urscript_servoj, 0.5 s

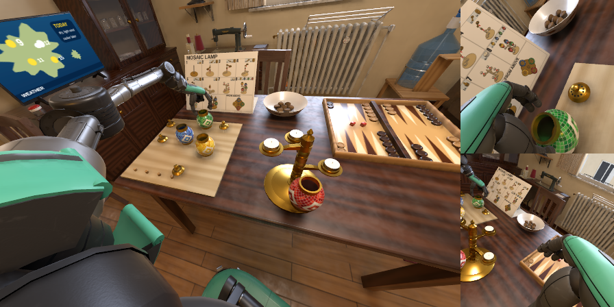R joints 82 64 -39 96 112 -80 -3, 512 -228 346, -10 37 -92, 73 66 19, 96, tips 15 -12 123, 21 106 124, 4 106 125, -13 107 122, -28 104 102. L joints 98 66 -94 45 121 -57 -49, 598 576 107, 0 0 -100, -95 31 0, 62, tips 15 -8 125, 23 -85 126, 6 -86 125, -10 -41 66, -21 -39 60. Torso joints 190. Base. Head 35 37. Camera 153 51 477, 52 46 -72, 57 -81 -11
servoj([1.4356, 1.1204, -0.6791, 1.6834, 1.9536, -1.4004, -0.0608]) # right
rq_move(0) # right
set_thumb([0.015, -0.012, 0.123]) # right
set_index([0.021, 0.106, 0.124]) # right
set_middle([0.004, 0.106, 0.125]) # right
set_ring([-0.013, 0.107, 0.122]) # right
set_little([-0.028, 0.104, 0.102]) # right
servoj([1.7071, 1.1525, -1.6390, 0.7803, 2.1136, -0.9994, -0.8561]) # left
rq_move(91) # left
set_thumb([0.015, -0.008, 0.125]) # left
set_index([0.023, -0.085, 0.126]) # left
set_middle([0.006, -0.086, 0.125]) # left
set_ring([-0.010, -0.041, 0.066]) # left
set_little([-0.021, -0.039, 0.060]) # left
set_torso([0.190])
set_base([0.000, 0.000, 0.0000])
set_head([0.6195, 0.6472])

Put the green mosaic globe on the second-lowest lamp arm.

servoj([1.6839, 1.1478, -1.6328, 0.7731, 2.1252, -0.9843, -0.8677]) # left
rq_move(113) # left
set_thumb([0.015, -0.013, 0.125]) # left
set_index([0.023, -0.081, 0.126]) # left
set_middle([0.006, -0.080, 0.125]) # left
set_base([0.000, 0.000, 0.0001])
